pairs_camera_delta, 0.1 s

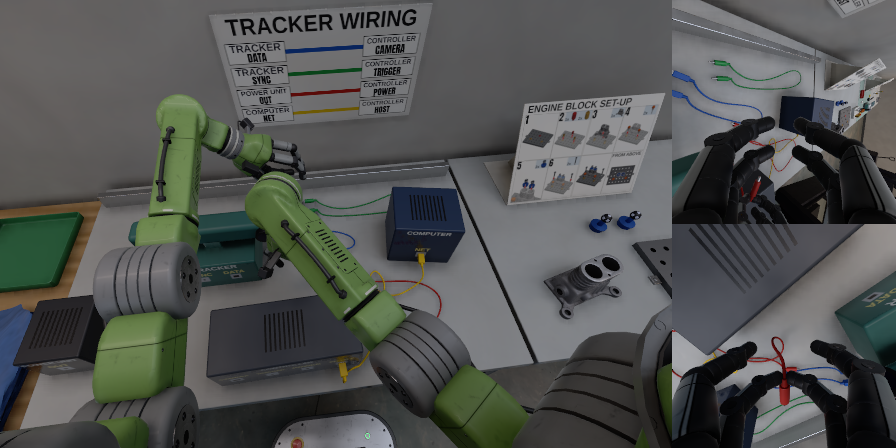R -84 89 734, 5 49 87, -88 -39 27, 59, tips 18 -37 147, 18 38 147, -18 8 143, -18 -8 143. L -94 -116 750, 69 26 68, 71 -43 -56, 20, tips 18 18 146, 18 -18 147, -18 -18 147, -18 18 147. Base. Head -6 55. Camera 1664, 0 -57 -82

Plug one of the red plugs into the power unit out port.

R: position x=+2 y=+0 z=+0 grip=+1 thumb thumb_x=+0 thumb_y=+0 thumb_z=+0 index index_x=+0 index_y=+0 index_z=+0 middle middle_x=+0 middle_y=-16 middle_z=-8 ring ring_x=+0 ring_y=+15 ring_z=-8 | L: position x=+2 y=+0 z=+0 grip=-1 index index_x=+0 index_y=+1 index_z=+0 middle middle_x=+0 middle_y=+0 middle_z=+0 ring ring_x=+0 ring_y=+0 ring_z=+0 | base forward=-1 left=+5 turn_left=+0.7 | head pan=+0.0 tilt=-0.1
